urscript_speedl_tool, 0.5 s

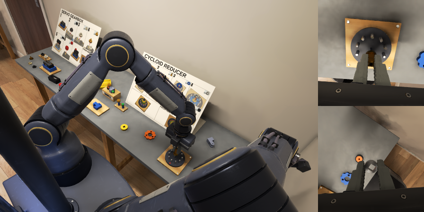R 341 596 275, 17 99 0, -2 0 -100, 21. L 132 731 493, 0 100 0, 78 0 -63, 10. Base. Camera 809, 5 70 72, 100 -8 0

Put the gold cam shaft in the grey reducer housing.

speedl(in_tool([0.000, 0.000, 0.000, 0.00, 0.00, 0.00]), a=5) # right
rq_move(255) # right
speedl(in_tool([0.000, 0.000, 0.026, 0.00, 0.00, 0.00]), a=5) # left
rq_move(255) # left
set_base([0.000, 0.000, 0.000])
